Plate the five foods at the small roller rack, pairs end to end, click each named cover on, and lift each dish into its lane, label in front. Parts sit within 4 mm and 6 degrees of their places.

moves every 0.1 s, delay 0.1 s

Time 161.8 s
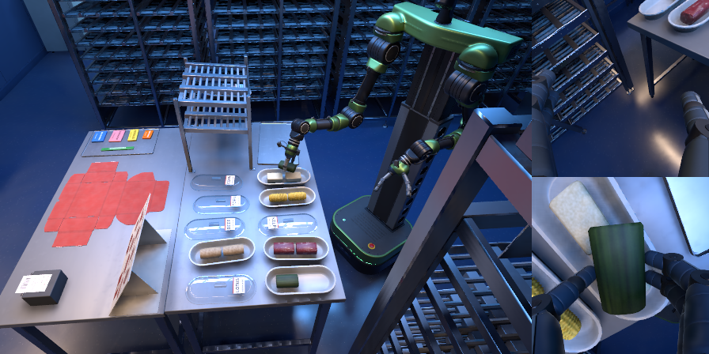C544 R530798576489599509549498587048t500467645i512532647m488532647e617753632 L646772509464551422425535556126t500575645i512426647m488426647e756739582

R500499480
hold
R500499498500501500500
hold
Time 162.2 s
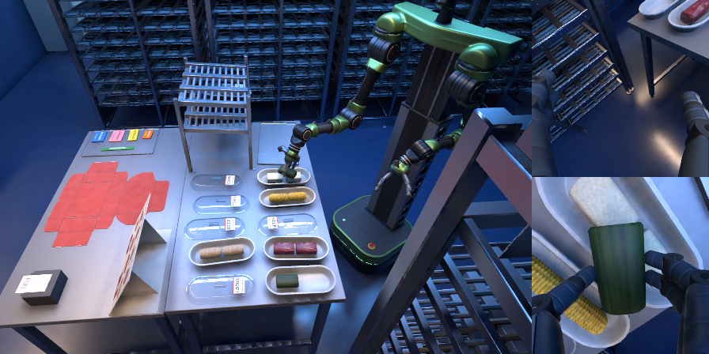C544 R529798571489599509554499584048t500467645i512532647m488532647e616752629 L646772509464551422425534556126t500575645i512426647m488426647e756739582

hold
hold
hold
hold
B505501505
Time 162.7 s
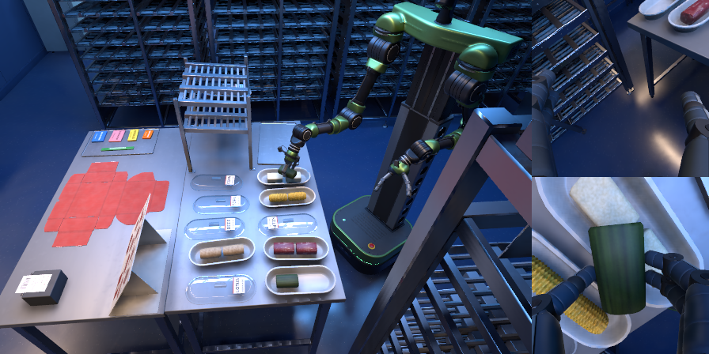C544 R529798571489599509554498584048t500467645i512532647m488532647e616752629 L646772509464551422425534556126t500575645i512426647m488426647e756739582

B514501515
B523501525
B532502535
B540504544
